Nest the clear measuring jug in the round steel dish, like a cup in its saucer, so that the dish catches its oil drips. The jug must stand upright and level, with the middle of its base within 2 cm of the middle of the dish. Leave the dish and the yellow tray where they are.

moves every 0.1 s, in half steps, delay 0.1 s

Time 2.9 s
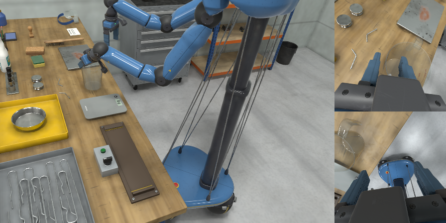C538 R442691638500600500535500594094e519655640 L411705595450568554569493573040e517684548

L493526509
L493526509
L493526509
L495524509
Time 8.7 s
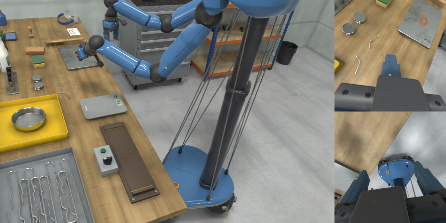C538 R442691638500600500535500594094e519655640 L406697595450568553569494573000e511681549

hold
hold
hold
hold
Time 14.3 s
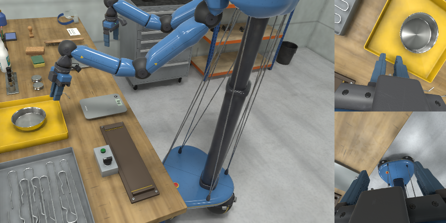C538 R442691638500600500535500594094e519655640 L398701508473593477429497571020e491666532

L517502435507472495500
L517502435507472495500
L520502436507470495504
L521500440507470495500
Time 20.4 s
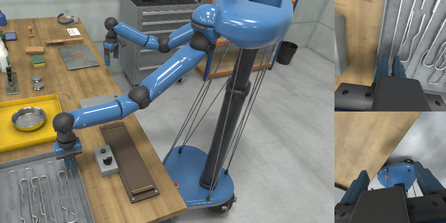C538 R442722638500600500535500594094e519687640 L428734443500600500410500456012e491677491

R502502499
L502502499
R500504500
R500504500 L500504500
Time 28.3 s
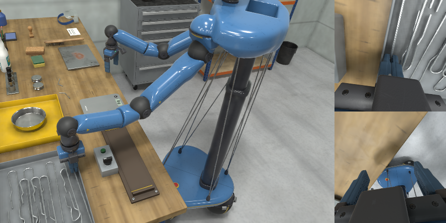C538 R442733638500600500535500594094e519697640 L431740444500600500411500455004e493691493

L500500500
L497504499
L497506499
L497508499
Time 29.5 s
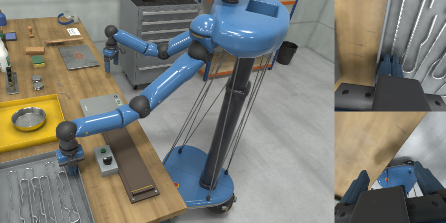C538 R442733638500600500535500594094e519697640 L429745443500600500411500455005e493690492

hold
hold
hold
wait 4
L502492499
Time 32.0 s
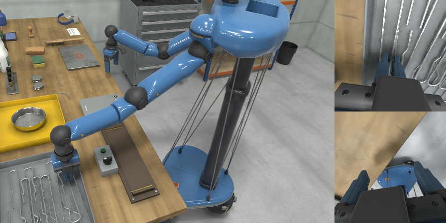C538 R442733638500600500535500594094e519697640 L428742434500600500410500457011e488673485

L500506500
L500504500
L500506500
hold
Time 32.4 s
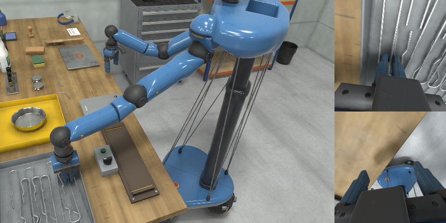C538 R442733638500600500535500594094e519697640 L427744434500600500410500457011e488670484

hold
hold
L500502500500500500489
hold
hold
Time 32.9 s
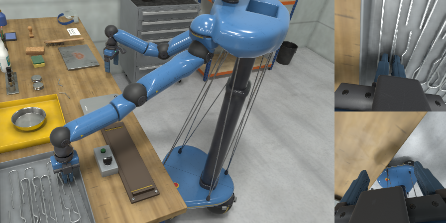C538 R443733638500600500535500594094e519697640 L427744434500600500410500457011e487669484

hold
hold
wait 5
L499500498499500503500
L497498499498500505500
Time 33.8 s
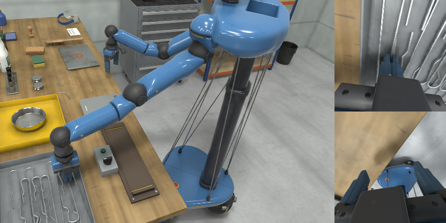C538 R443733638500600500535500594094e519697640 L427744434500600500410500457004e487669484

L495494498497500508500
L502498499500500500500
hold
hold
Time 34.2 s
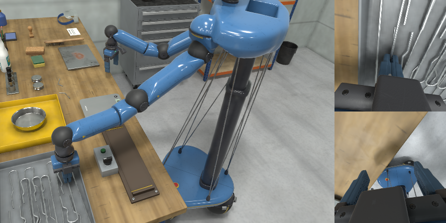C538 R442733638500600500535500594094e519697640 L427744433498600499410498457004e489676485

hold
hold
hold
L500496500498500505500
L498492501495500509500
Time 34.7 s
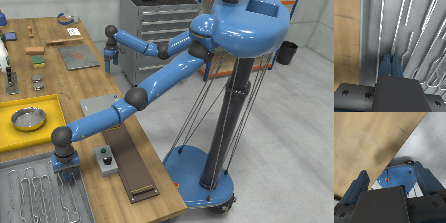C538 R442733638500600500535500594094e519697640 L427743433498600499410498457004e489675485

L497494499495500509500
L491494495496500510500
L489494494494500511500
L489496494494500511500
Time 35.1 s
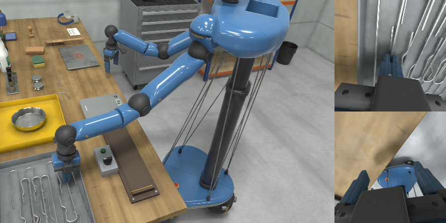C538 R442733638500600500535500594094e519697640 L425742433490599495410489457004e492683487

L489498494495500509500
L489498494496500506500
L490500496498500505500
L492502497
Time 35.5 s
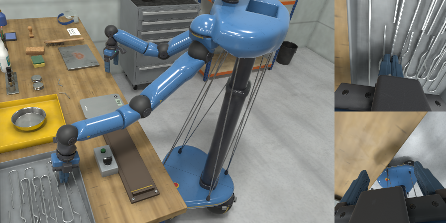C538 R442733638500600500535500594094e519697640 L423742432484598492411482457004e493686488

L496502495
L499502498
L500502500498500501500
L500502500
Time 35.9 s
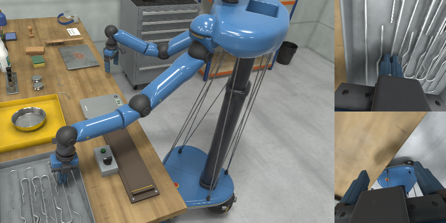C538 R442733638500600500535500594094e519697640 L422743431483598492411481457004e493685487

hold
hold
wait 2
L500500500500500500514
L500500500500500500506
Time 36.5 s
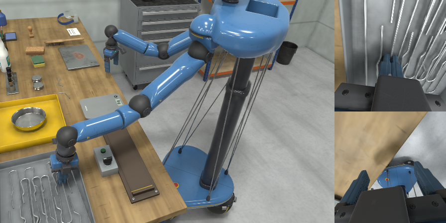C538 R442733638500600500535500594094e519697640 L422743431483598492411481458004e493685488

hold
hold
L503498501
L503492501
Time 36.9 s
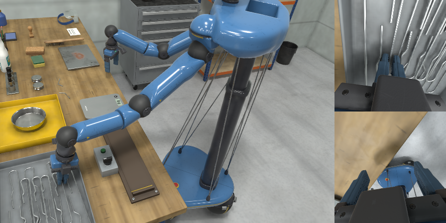C538 R442733638500600500535500594094e519697640 L422743431483598492411481458010e493685488

L503486501
L506486504503498497500
L512488508505498491500
L520490512506500487500
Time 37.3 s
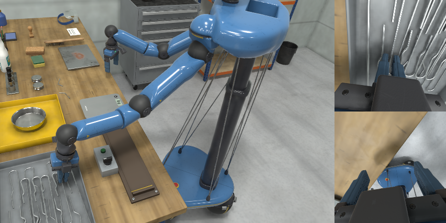C538 R442733638500600500535500594094e519697640 L423741432485599493412483457010e493685488

L526494516507498484500
L529498519510498483500
L529500519510498483500
L526504516507498484500
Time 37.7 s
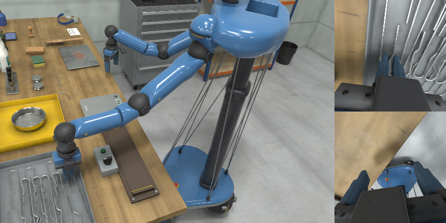C538 R442733638500600500535500594094e519697640 L428740435497600499411497455010e492683487

L518508512506498489500
L511508506504498494500
L505508502501500497500
L503506503501500497500
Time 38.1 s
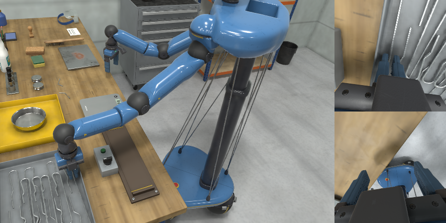C538 R442733638500600500535500594094e519697640 L432741437504600502411504454010e491682487

hold
L500498500
hold
L500500500
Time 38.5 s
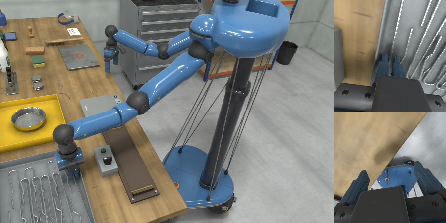C538 R442733638500600500535500594094e519697640 L432742437505600503412505454010e491681487

L500504500
L500506500
L500508500
L500508500
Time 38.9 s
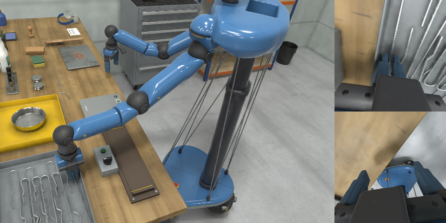C538 R442733638500600500535500594094e519697640 L432743437505600503411506454010e491681487

L500506500
L500504500
L500502500
L501502502
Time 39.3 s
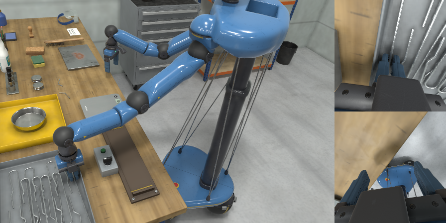C538 R442733638500600500535500594094e519697640 L432745437505600503411506454010e490680487

hold
L500500500
hold
hold
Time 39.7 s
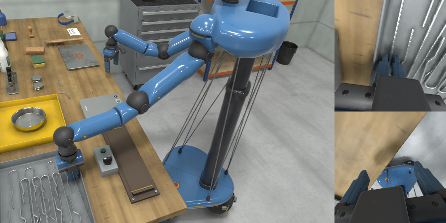C538 R443733638500600500535500594094e519697640 L432745437505600503412505454010e490680487

hold
hold
hold
L500500500500500500490
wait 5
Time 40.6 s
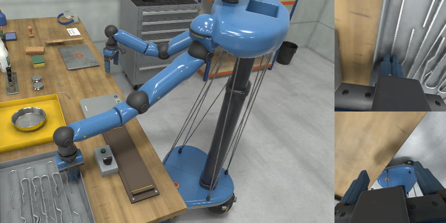C538 R443733638500600500535500594094e519697640 L432745437505600503412505454004e490680487

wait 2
L503498501
L503496501
L502492499
L500488500
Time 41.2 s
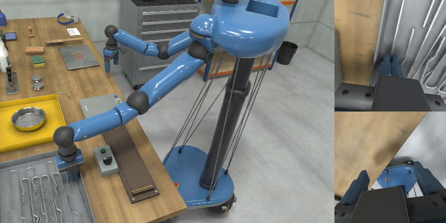C538 R442733638500600500535500594094e519697640 L432744437505600503411505454004e491681487

L500486500
L500486500
L500490500
hold
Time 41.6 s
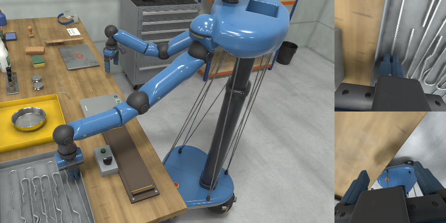C538 R442733638500600500535500594094e519697640 L432742437505600503412505454004e491681487

hold
hold
R500492500e500492500 L502492499e501496502
R500480500e500480500 L502478499e501484502
R503466501e500468500 L502466499e501470502
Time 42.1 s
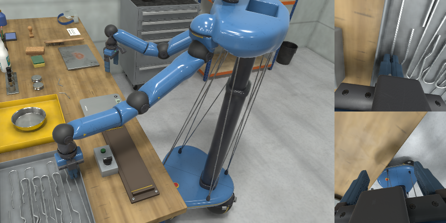C538 R442732638500600500535500594094e519697640 L432741437505600503411505454004e491680487

R503456501e500460500 L501456502e501464502
R503450501e498456501 L501448502e501462502
R500452500e498456501 L500450500e500460500
R500458500e500460500 L500456500e500460500
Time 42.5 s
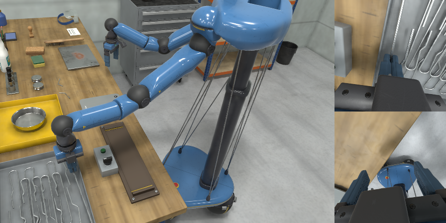C538 R443721638500600500535500594094e519688640 L432730437505600503412505454004e491673487

R500460500e500462500 L502460499e500462500
R502464499e500462500 L502464499e501464502
R502464499e500462500 L500462500e501462502
R503462501e500462500 L500460500e501462502
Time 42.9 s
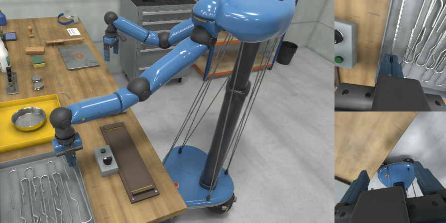C538 R442713638500600500535500594094e519680640 L432722437505600503412506454004e491664487

R501462502e500462500 L500460500e501462502
R501462502e500462500 L502460499e501464502
R500462500e500462500 L500462500e501464502
R500462500e500462500 L500462500e501464502
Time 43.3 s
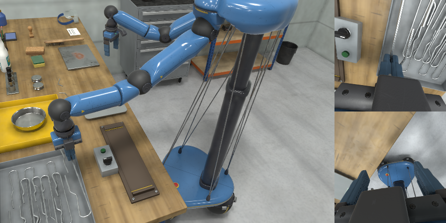C538 R442704638500600500535500594094e519671640 L432713437505600503411505454004e491655487

R500464500e500462500 L501464502e501464502
R502474499e504464500 L500472500e501462502
R503488501 L502486499
hold
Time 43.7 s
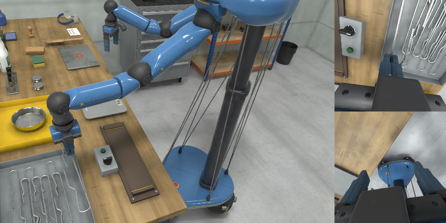C538 R443698638500600500535500594094e519663640 L432707437505600503411505454004e491647487

hold
L498496501
hold
hold
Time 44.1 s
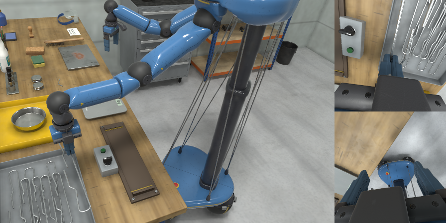C538 R442698638500600500535500594094e519663640 L432707437505600503412506454004e491646487

R501498497496500501500 L497496510498502501500
R500500496493498505497 L490498523499504503500
R500502496493498505500 L485498532499506503500
R500504496491498506495 L482498537499506503500
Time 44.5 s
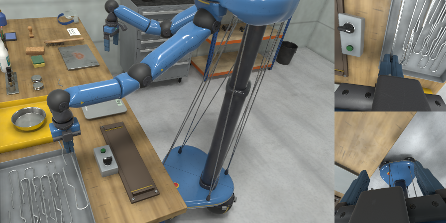C538 R442698638498600497534504594094e519663640 L430707441504600502410504456004e491649489

R502504495490498506500 L481500540499506503500
R502502493488498507497 L480500542499506503500
R502502493488498507500 L481498544500506504500
R501504491488498507497 L482500548500508504500
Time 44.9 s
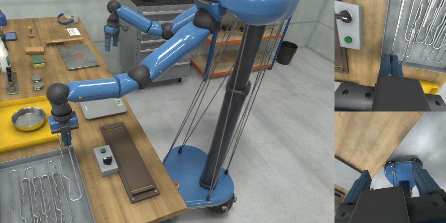C538 R442699636493599489532513594086e522666641 L426707450501600502408502460004e490654494

R500504489488498507500 L481498550500508504500
R501504491486498508500 L479498556500508504500
R501506491484496508500 L480500558499508503500
R501504491484496508495 L481500559499510503500
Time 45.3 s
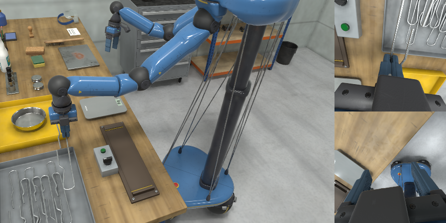C538 R442700634488597479529524592083e524669643 L422707461498600502406499466004e491660500

R503504490484498508500 L483498560500510504500
R503504490484498508497 L484496562500510506500
R502502488485496510500 L485498564500510504500
R502502488485496510500 L486498563500510504500
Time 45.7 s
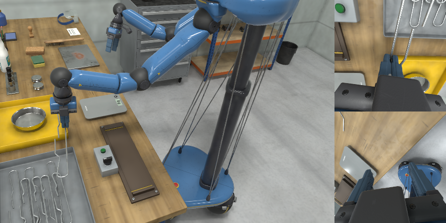C538 R442701632482593467525537589075e528673645 L418707475495600502404495473004e491665508

R500504489482496509500 L489500565500510504500
R502506488482496509495 L488500567500510504500
R502504488482498509500 L491500568500510504500
R502504488482498509497 L493500569500510506500
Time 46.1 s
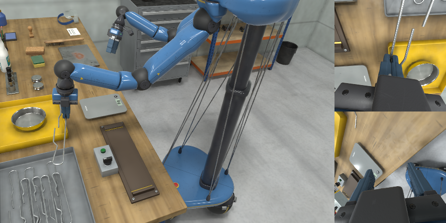C538 R443702629476586455519550584070e532676647 L415707490491600502402492481004e492670515

R502502488481496512500 L495500569500510506500
R502502488481496512500 L495498569500512504500
R502504488483496511500 L498498570500512504500
R502504488483496511495 L501500573498510507500
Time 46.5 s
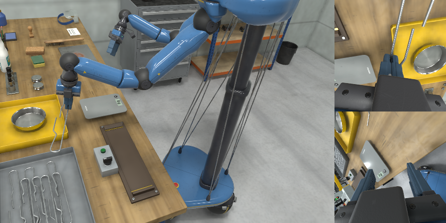C538 R443703626471576442513563577067e536679649 L414707506487599503401488489004e494674523

R502504488480496510500 L503500572498510507500
R503502490480496510500 L506498569500512504500
R503502490481498512500 L507498566500512504500
R504504488483498511495 L507498566500512506500
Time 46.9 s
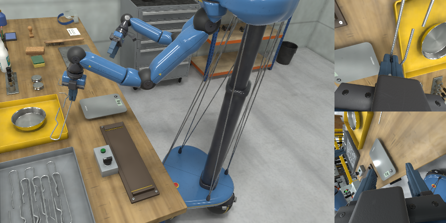C538 R443704624467565431505574567062e539682650 L414707521483599503401483498004e497679530

R504502488482496509500 L509498567500510506500
R502502488482496509497 L511498567500510504500
R503502490483496511500 L512500564500510504500
R503502490483496511500 L514498561500510504500
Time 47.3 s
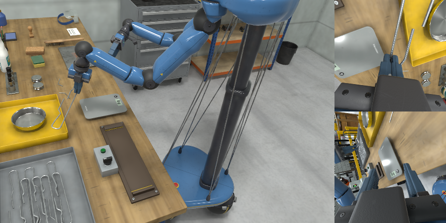C538 R443705621464552423497582557054e542684651 L417707536479598505402479506004e501682536

R503502490482496509500 L517498560500512504500
R503500490482498509495 L517500558500512506500
R504502490483498511500 L516500556500510506500
R504502490485498510497 L520498555500508504500
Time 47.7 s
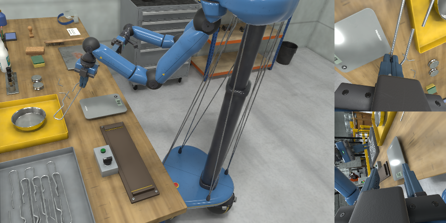C538 R444705619463538415489589545049e544685651 L420708550476597507404475514004e506685542

R503502492484496508500 L521498552498510505500
R503502492484496508500 L520500550498510505500
R503500492484498508500 L518500546500508504500
R503502492486498508495 L520500546501508504500
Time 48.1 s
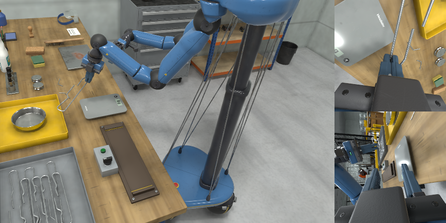C538 R444706617463525411481592534046e544685652 L424708561473596508406472521004e510688546

R502500493488496509500 L520498544500510504500
R502500493488496509497 L520498539500508504500
R504500494488498507500 L519498538500508504500
R504500494488498507500 L518498536500508504500
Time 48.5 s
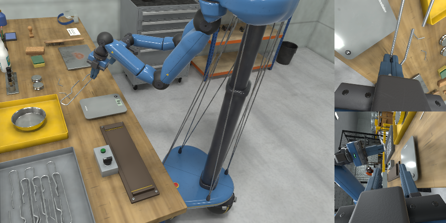C538 R445706615464514408475594524038e543684652 L429708571470595510409469527004e514690549

R503500497488498507500 L519498531499506503500
R503500497490498506495 L520500529499506503500
R502500495491498504500 L517500526500506504500
R502500495491498504500 L516498524501506504500
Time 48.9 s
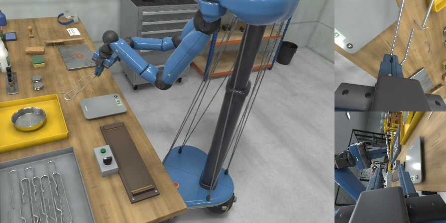C538 R445707614464504407470594515033e542683652 L433708578468594511411467532004e518691551

R501500497 L510498515
L505500507
hold
hold
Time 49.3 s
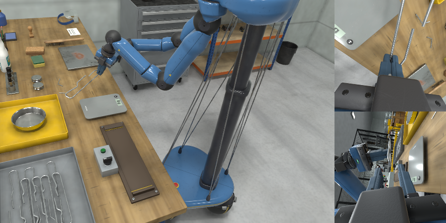C538 R445707614465500406468594512033e540682652 L435708580468594512412465533004e520692551

R498500490501500502500 L500498500498500501500
R494500481499500503497
R492498475499500503507
R492498473501500502490
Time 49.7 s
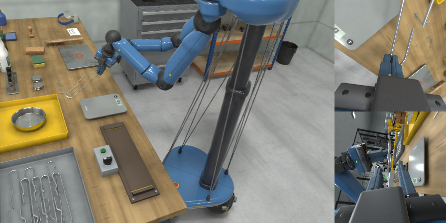C538 R444707611465500406467594512033e540682652 L435708581468594512412466533004e520692551

R490500470503500501500 L501498497
R489500468501500502500
R489500468501500504500
R490500470
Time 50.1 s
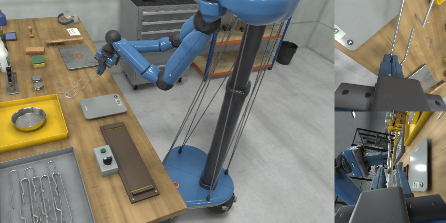C538 R442707604465500406466593512023e537681649 L435708580468594512412466533004e520692551

R490498470501500502500
R491500471501500502496
R490500476
R493498481501502502500
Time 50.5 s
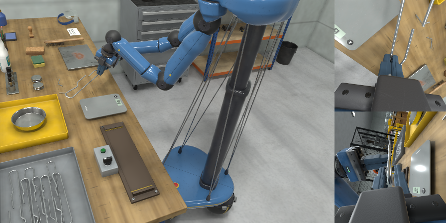C538 R440707598466500406464592513019e535679646 L435708580468594512412466533004e520692551

R498498490
hold
hold
R500500500500500500481
hold
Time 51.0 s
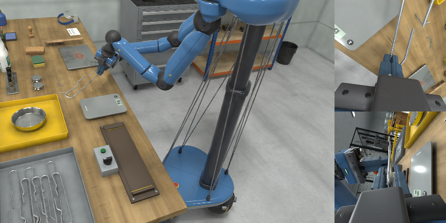C538 R439707596465500406464592514019e534679645 L435708580468594512412466533004e520692551

hold
hold
hold
hold
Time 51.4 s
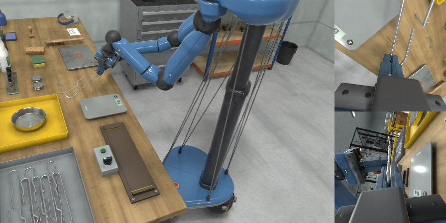C538 R439707596465500406464592514009e534678645 L435708580468594512412465533004e520692551

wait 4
L500498500500500500514
L500498500500500500510
hold
hold
hold
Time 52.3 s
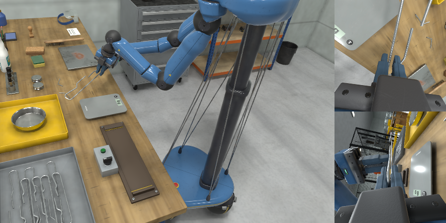C538 R439707596465501406464592514009e534678645 L435708580467594512412465533015e520692551

hold
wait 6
L501502502500500500496
L501504502
L500508500
